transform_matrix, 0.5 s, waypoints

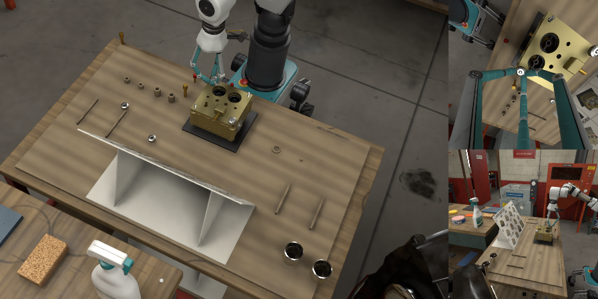R 572 46 127, 0 0 -100, 100 9 0, 13, tips 0 -25 198, 9 4 200, -2 3 198. Base. Camera 1451 535 1250, -51 -24 -83, -51 86 7
matrix: -0.087 0.996 0.002 0.572 0.996 0.087 -0.004 0.046 -0.005 0.002 -1.000 0.127; gripper: 0.013; thumb: 0.000 -0.025 0.198; index: 0.009 0.004 0.200; middle: -0.002 0.003 0.198
base: 0.000 0.000 0.000

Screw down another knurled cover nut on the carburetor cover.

matrix: -0.340 0.940 0.007 0.571 0.940 0.340 0.002 0.054 -0.001 0.007 -1.000 0.127; gripper: 0.040; thumb: 0.000 0.007 0.187; index: -0.030 -0.017 0.177; middle: 0.032 -0.018 0.175
